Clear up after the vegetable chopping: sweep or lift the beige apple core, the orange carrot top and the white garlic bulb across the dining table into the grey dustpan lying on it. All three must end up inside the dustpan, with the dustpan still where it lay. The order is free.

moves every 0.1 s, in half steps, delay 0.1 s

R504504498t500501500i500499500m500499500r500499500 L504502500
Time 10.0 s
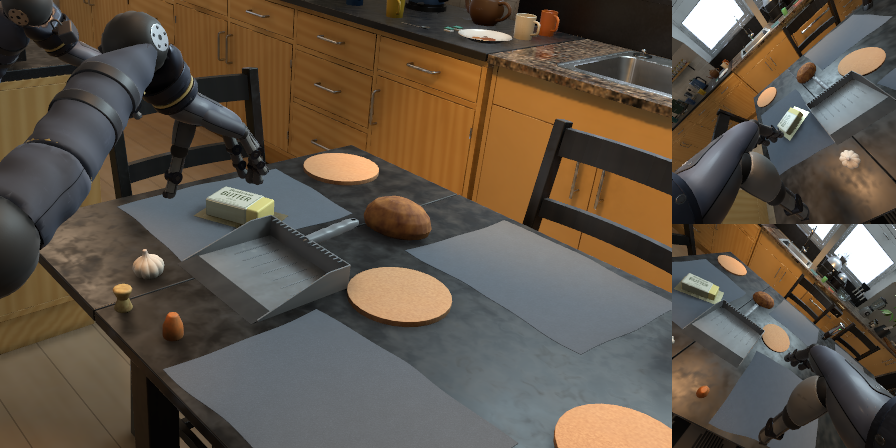C526 R466603484501600500576499565096t515488623i521606624m504606625r487607622l472604602e434586392 L409610561500600500425500434096t515512623i521394624m504394625r487393622l472396602e338610578

R500520504t500509501i500491501m500491500r500491500l500493504 L491502511e466498528
R491542511t500511501i500487501m500488500r500488500l500491505 L472504528e441484552
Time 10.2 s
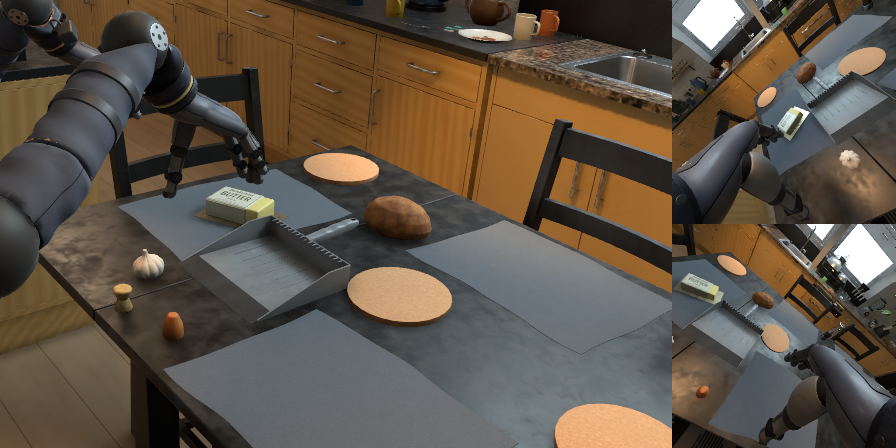C526 R466604484501600500576499565096t515490624i521603625m504604625r487604622l472603603e434586392 L408610562500600500424500434096t515512623i521394624m504394625r487393622l472396602e337609579

R483562521t500515501i500486501m500488500r500488500l501491504 L453504547e413472571
R478578529500498500500t500503500i500499500m500499500l501495502 L440502560e389462579
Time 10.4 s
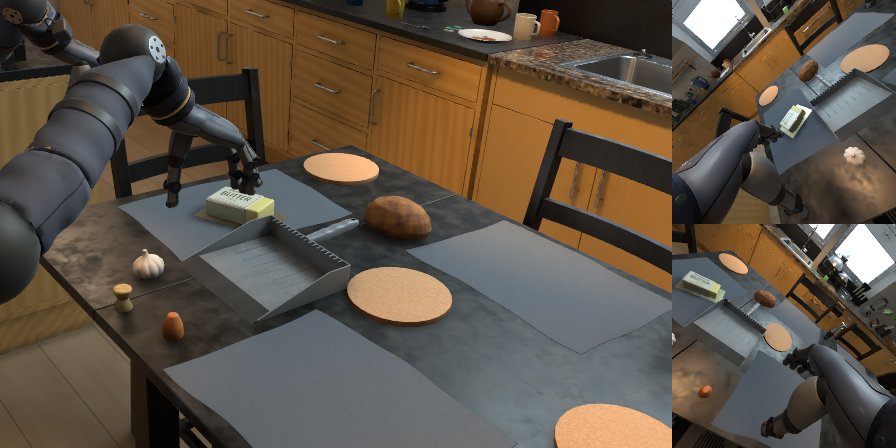C526 R464612487501600500576499565077t515501624i521591626m504594625r488594622l472595607e434588392 L401610569500600501424501434096t515512623i521394624m504394625r487393622l472396602e330606586

R476586533t500511501i500495501m500497500r500494500l500495502 L432502566e375458572
R476590531t500503500i500497500m500496500r500497500 L430504568e372474554
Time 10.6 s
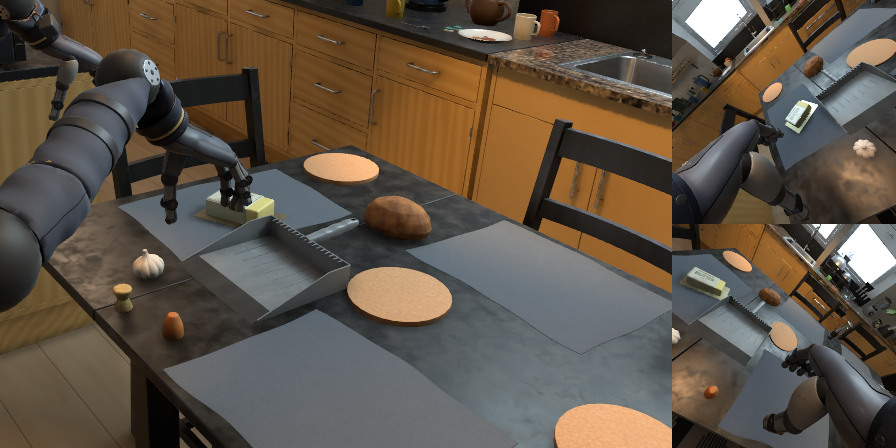C526 R460622491501600500575500566074t515504625i521592626m504594625r488591622l472593608e434591393 L393610577500600500425501434096t515512623i521394624m504394625r487393622l472396602e319601593

R476590529500498502500i500497500m500495500r500497500 L436502562e380490537
R476590527i500499499m500495500 L443502555
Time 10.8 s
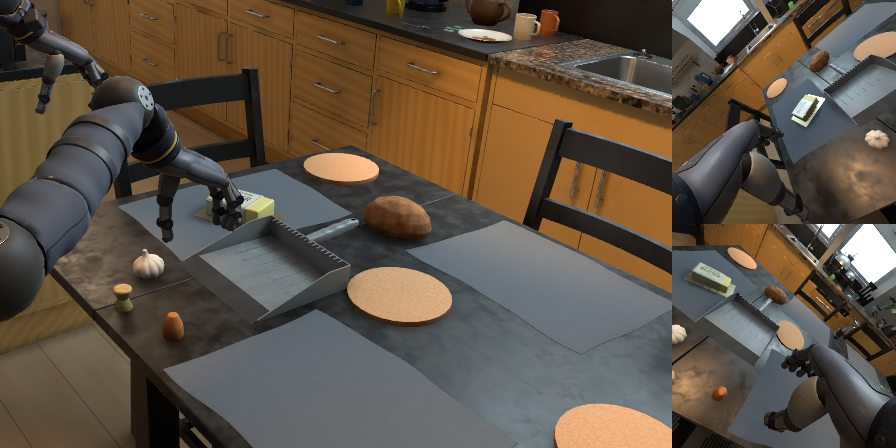C526 R457631494500600500574500567070t515505625i521589626m504591625r488590622l472591609e434595395 L385610583501600500425501434096t515512623i521394624m504394625r487393622l472396602e308600597

R476588527t500510500i500497500 L453502545
R476588527500498500500t501521499i500491500m500495500 L464502538
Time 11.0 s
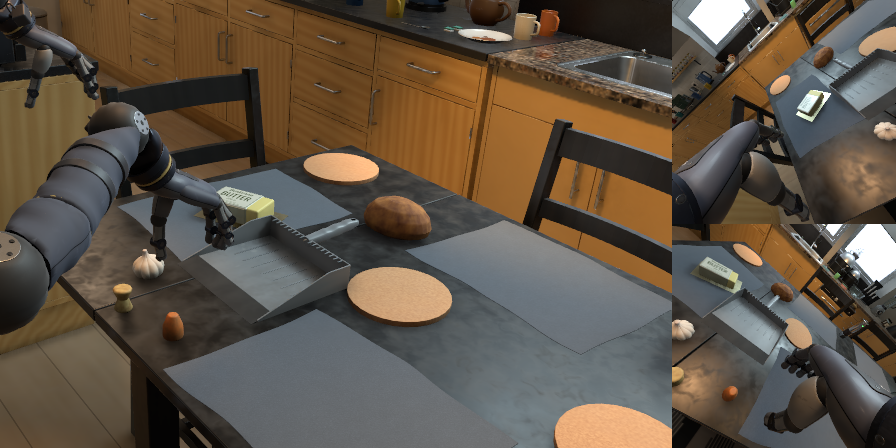C526 R455638496500600500575500567067t515507625i521589625m504589625r488589622l472591609e433600397 L381610587500600500424500434096t515512623i521394624m504394625r487393622l472396602e300599598

R478582529t500499500i500499500m500499500 L476502527
R480574527i500502500
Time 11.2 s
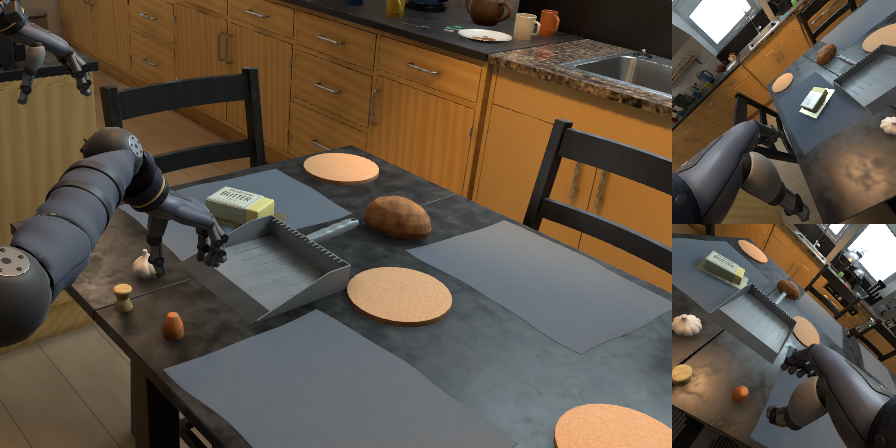C526 R452647499500600500574500567051t516519624i521583626m504587625r488589622l472591609e433605400 L378610590500600500424500435096t515512623i521394624m504394625r487393622l472396602e295599599

R485562521m500502500
R489550513m500501500
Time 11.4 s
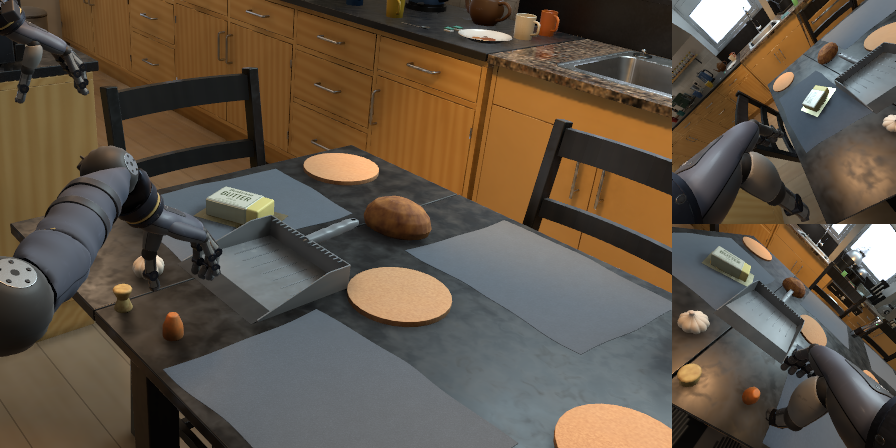C526 R450655502500600500574500567066t515507625i521588626m504588625r488589622l472591609e432609402 L377610590500600500424500435096t515512623i521394624m504394625r487393622l472396602e295599599

R494532508
R498516502500498500500
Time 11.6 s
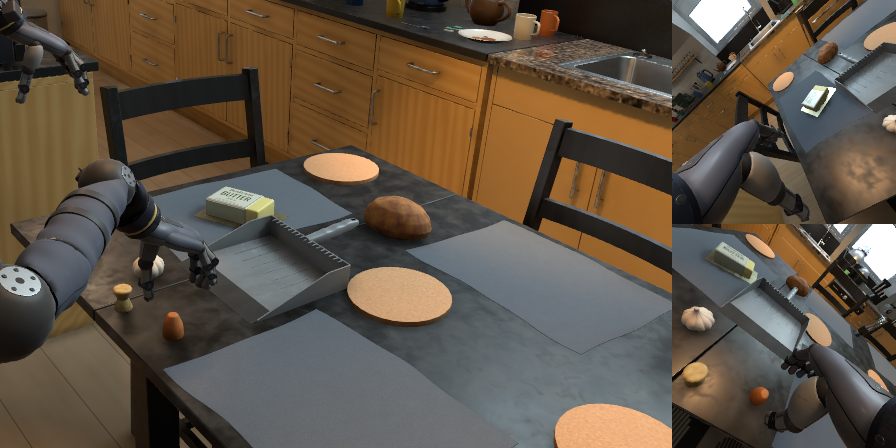C526 R449657503500600500574500567067t515506625i521588626m504588625r488589622l472591609e431611403 L378610590500600500424500434096t515512623i521394624m504394625r487393622l472396602e295599599

hold
R504504500
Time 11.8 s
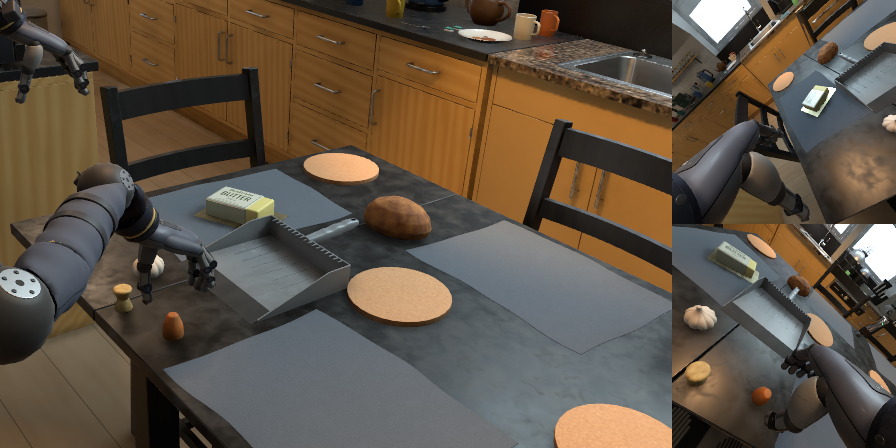C526 R449657503500600500573500568067t515506625i521588626m504588625r488589622l472591609e431611403 L377610590500600500424500434096t515512623i521394624m504394625r487393622l472396602e295599599

hold
hold
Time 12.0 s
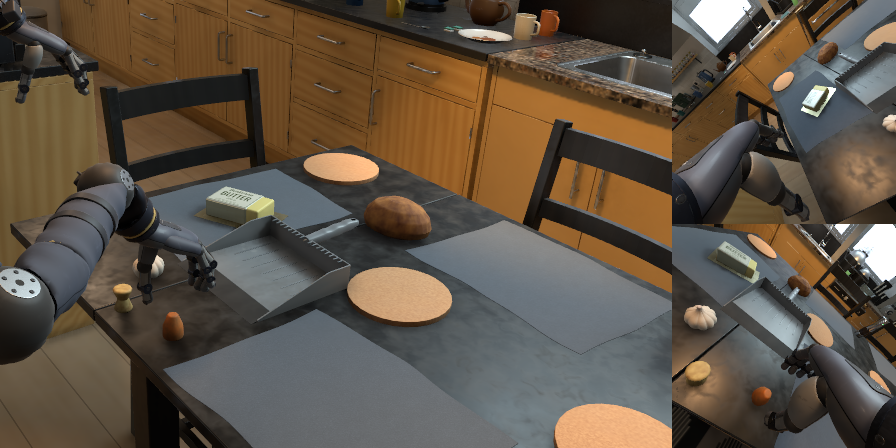C526 R449657503500600500573500568067t515506625i521588626m504588625r488589622l472591609e431611403 L378610590500600500424500434096t515512623i521394624m504394625r487393622l472396602e295599599

R504506498
R506508498 L508506500
hold
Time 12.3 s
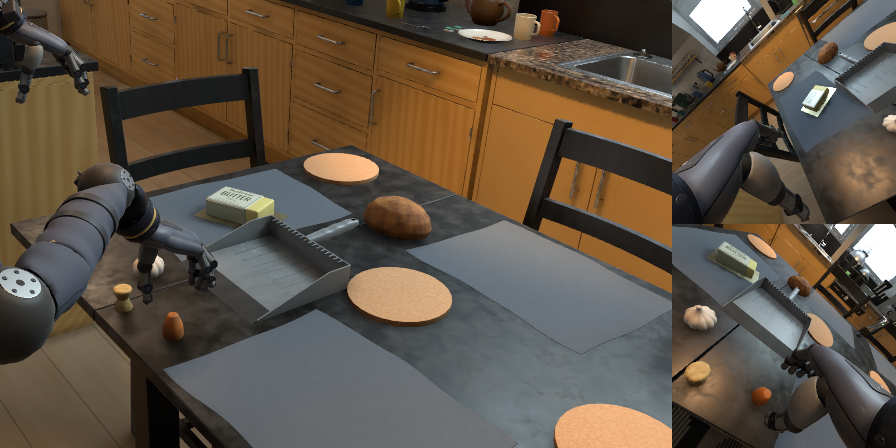C526 R449658503500600500573500568067t515506625i521588626m504588625r488589622l472591609e431611403 L378610590500600500425500434096t515512623i521394624m504394625r487393622l472396602e295599599

hold
hold
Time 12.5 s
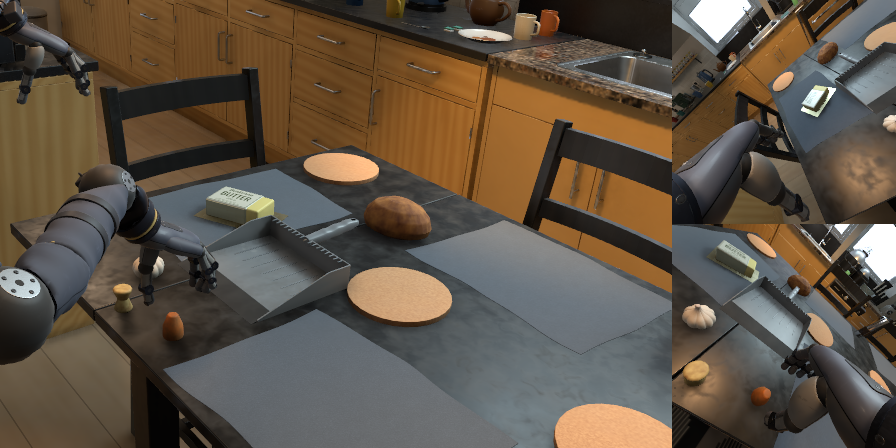C526 R449658503500600500573500568067t515506625i521588626m504588625r488589622l472591609e431611403 L378611590500600500424500434096t515512623i521394624m504394625r487393622l472396602e295599598

R502530500
R500556500502500500500
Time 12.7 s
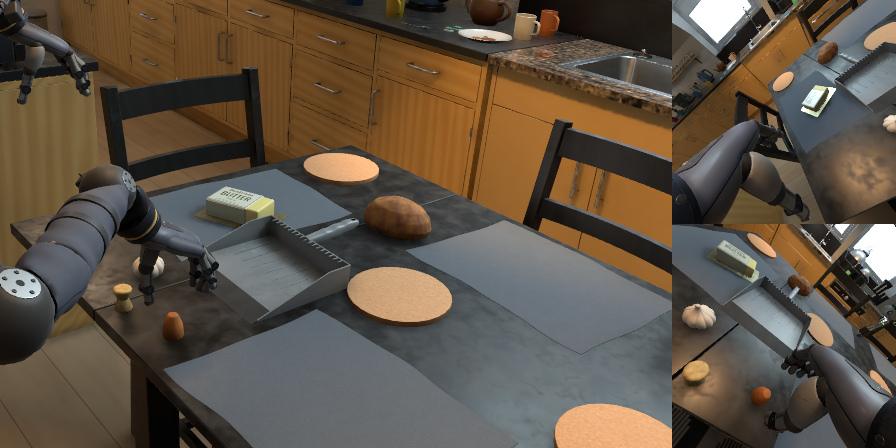C526 R449660503500600500573500568067t515506625i521588626m504588625r488589622l472591609e431611403 L378611590500600500424500434096t515512623i521394624m504394625r487393622l472396602e295599598

R500566500
R502564500t500503500i500497500m500496500r500496500l501495501
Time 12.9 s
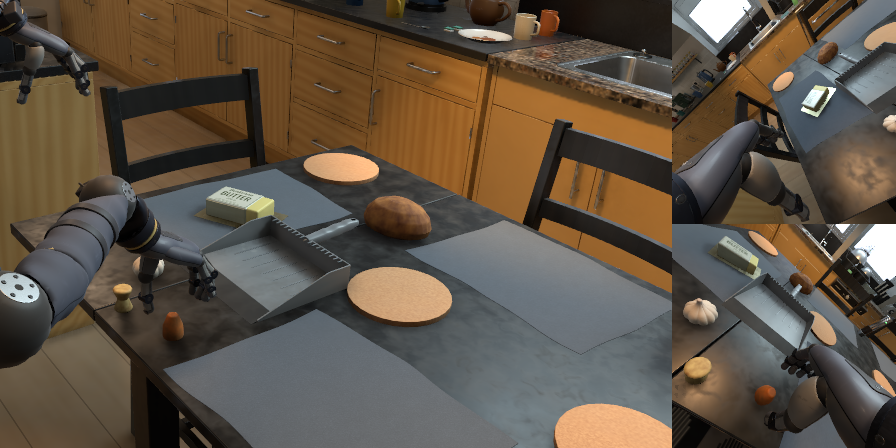C526 R449665503500600500573500568067t515506625i521588626m504588625r488589622l472591609e429614403 L378611590500600500425500434096t515512623i521394624m504394625r487393622l472396602e295599598

R502554500t500509500i500491500m500495500r500490500l501494501
R504540500t500509500m500495500r500490500l500494500
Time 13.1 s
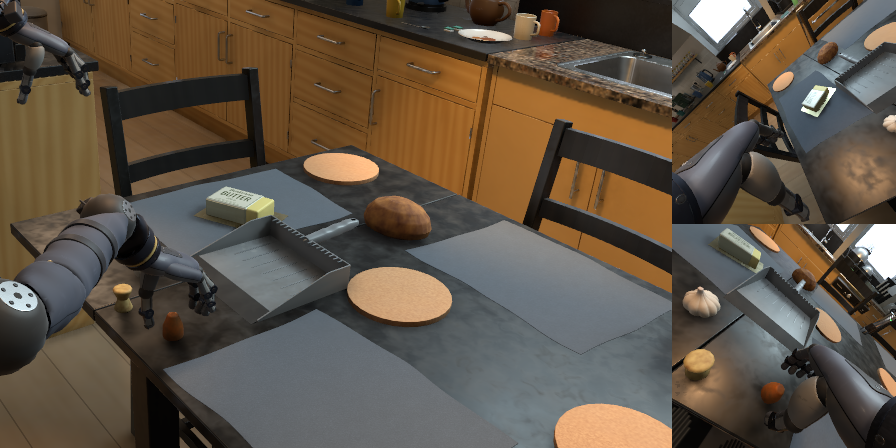C526 R449672503500600500573500568062t515508625i521585626m504585625r488585622l473587610e428616404 L378611590500600500425500434096t515512623i521394624m504394625r487393622l472396602e295599598

R504522498t500503500i500496500m500495500r500495500l500496500
R502510498t500503500i500498500m500495500r500498500l500497500
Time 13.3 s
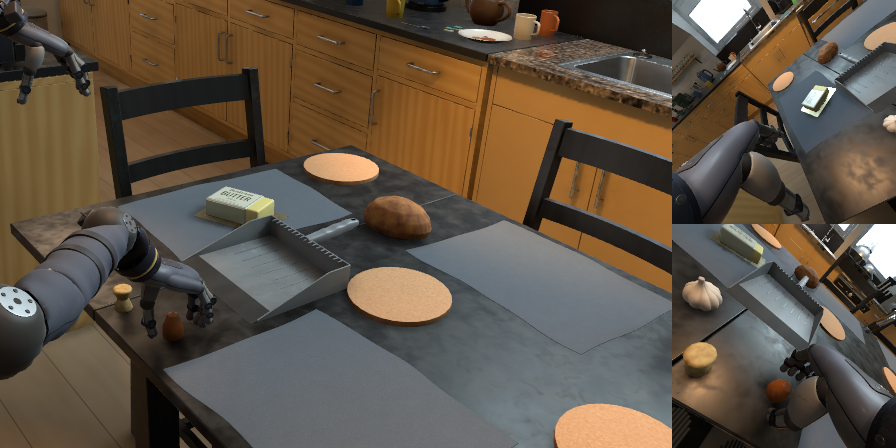C526 R449675503500600500573500568053t515513625i521580626m504583625r488580622l473584609e428617404 L378611590500600500424500434096t515512623i521394624m504394625r487393622l472396602e295599598

Rt500501500i500498500m500499500r500499500l500497500
Rt500507499i500495499m500499499r500495500l500494500
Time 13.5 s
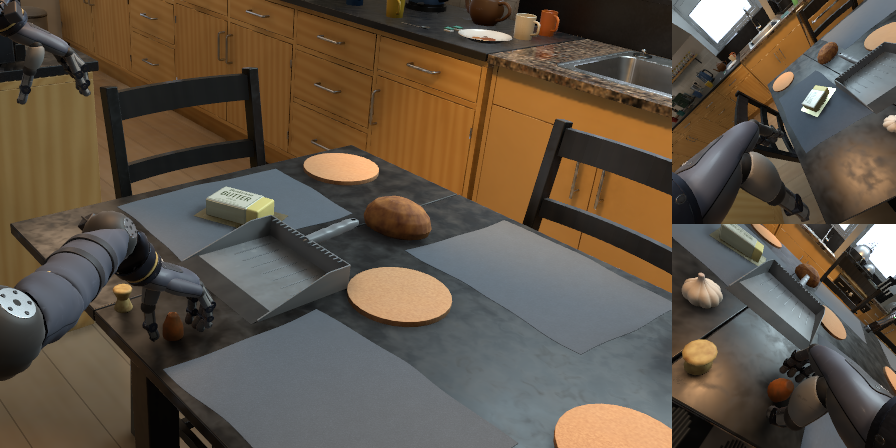C526 R449675503500600501573499568051t515514625i521580626m504580625r488580622l473583609e428617404 L378611590500600500425500434096t515512623i521394624m504394625r487393622l472396602e295599598

Rt500505500i500493500m500493500r500493500l500494500
Rt500511500i500488500m500488500r500488500l500489500
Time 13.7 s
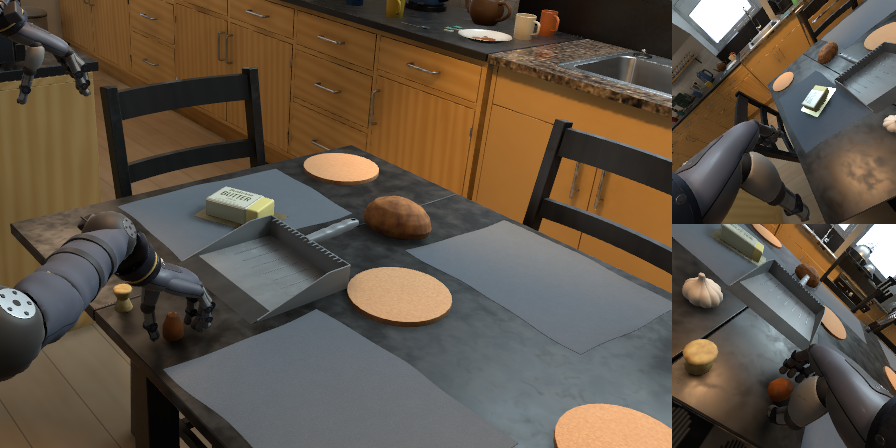C526 R449675503500600501573499568047t515517624i521576625m504580625r488577622l473579609e428617404 L378611590500600500424500434096t515512623i521394624m504394625r487393622l472396602e295599598

Rt500510500i500489500m500489500r500488500l500489500
Rt500511500m500488500r500489500l500489500
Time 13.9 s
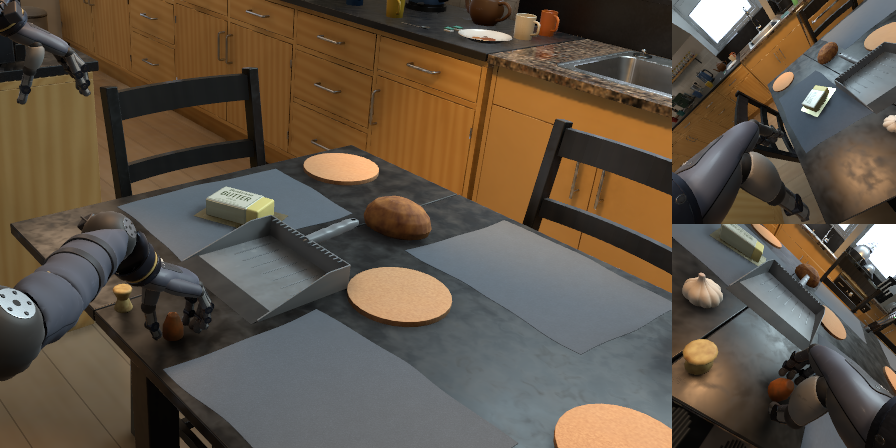C526 R449675503500600501573499568031t515523625i521568626m504570625r488568622l473571609e428617404 L378611590500600500424500434096t515512623i521394624m504394625r487393622l472396602e295599598

Rt500500499i500499500m500495500r500494500l500495500
Rt500498499m500495500l500496500
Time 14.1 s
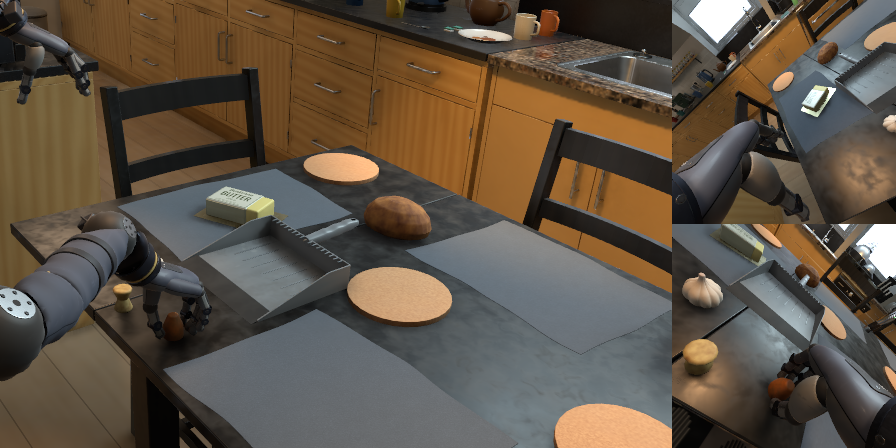C526 R449675503500600501573499568028t515525625i521568626m504567625r488564622l472566609e428617404 L378611590500600500424500434096t515512623i521394624m504394625r487393622l472396602e295599598

Rt500505499i500496499m500500499r500498500l500497500
Rt501513498i500493498m500500499
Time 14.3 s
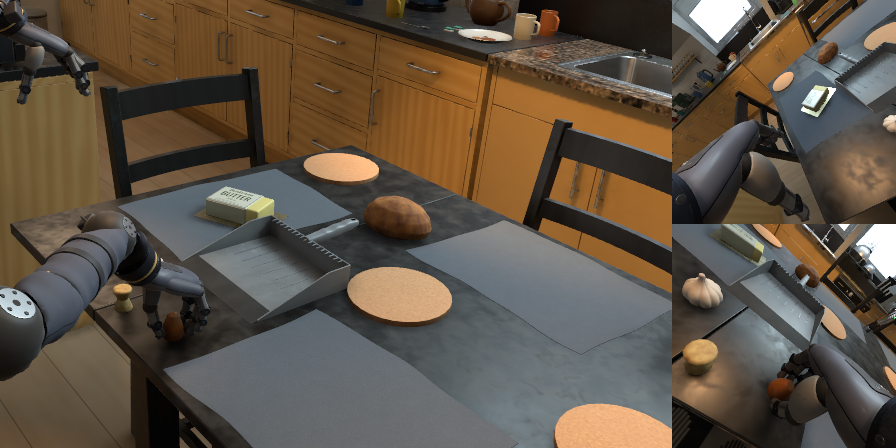C526 R449675503500600501573499568029t515522624i521568626m504565626r488562622l472565609e428617404 L378611590500600500424500434096t515512623i521394624m504394625r487393622l472396602e295599598

Rt501519496i500491498m500499499
Rm500497499
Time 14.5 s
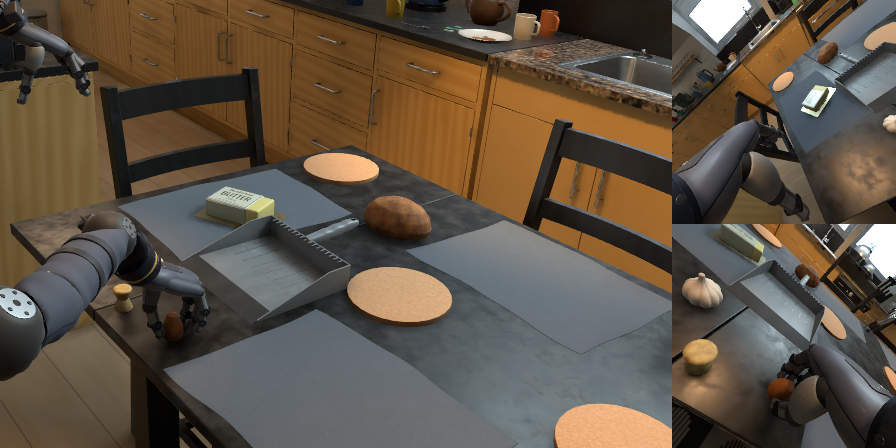C526 R449675503500600501573499568027t515526624i522567626m504567625r488561622l472563609e428617404 L378611590500600500424500434096t515512623i521394624m504394625r487393622l472396602e295599598

R502500500t501510498i499492498
R502482500
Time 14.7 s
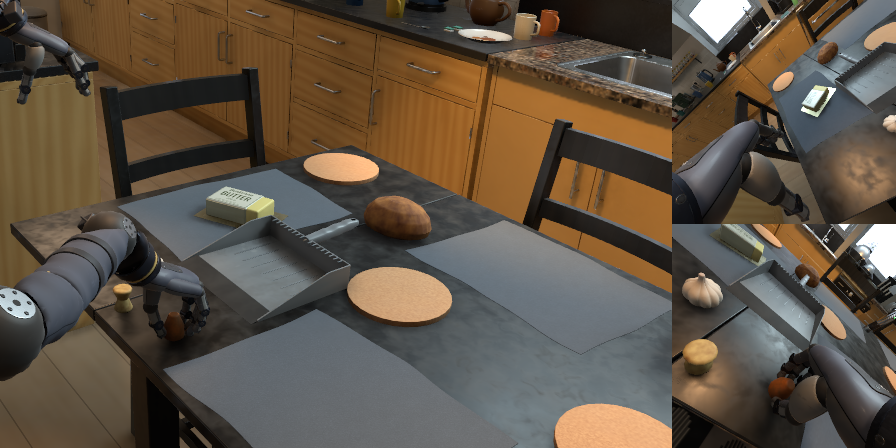C526 R449675503500600500573499568026t514527624i522568626m504567625r488561622l472563609e428617404 L378611590500600500425500434096t515512623i521394624m504394625r487393622l472396602e295599598

R504460500
R506436504t502510498
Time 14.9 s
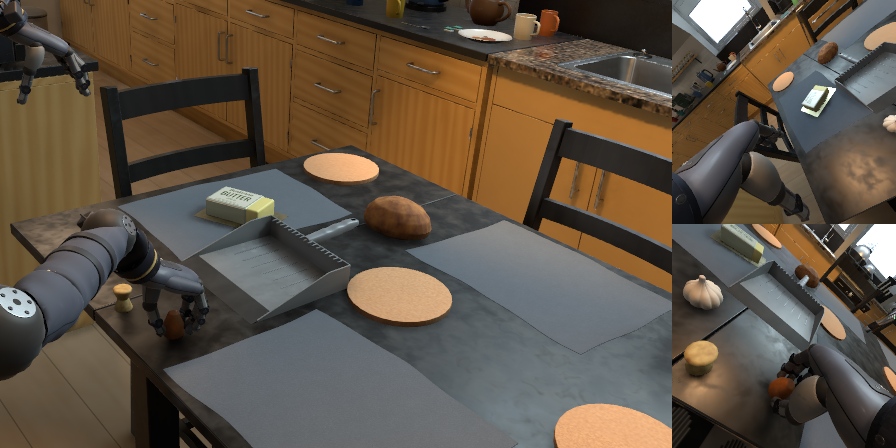C526 R449671503500600501573499568027t514526624i521567626m504567625r488561622l472563609e429615404 L378611590500600500424500434096t515512623i521394624m504394625r487393622l472396602e295599598

R507420512
R516424535
